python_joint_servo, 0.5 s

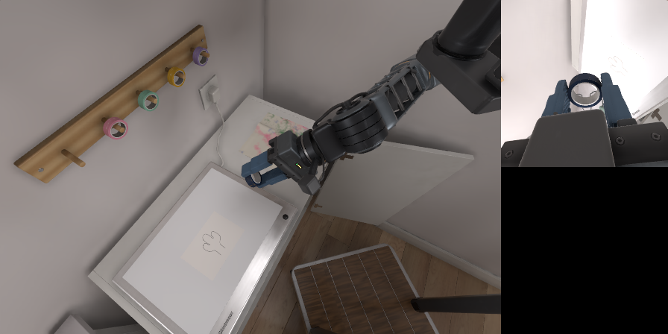R joints 17 54 -115 135 11 -63 147, 481 431 1013, 14 77 -63, -25 -59 -77, 41. Torso joints 489. Camera 242 479 1446, 51 -9 -85, -22 -97 -4
arm.servo_j([0.290, 0.938, -2.008, 2.354, 0.201, -1.100, 2.565])
arm.gripper.move(0.041)
torso.move(0.489)

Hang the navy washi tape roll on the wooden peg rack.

arm.servo_j([0.441, 0.770, -2.173, 2.267, -0.234, -0.725, 2.568])
arm.gripper.move(0.035)
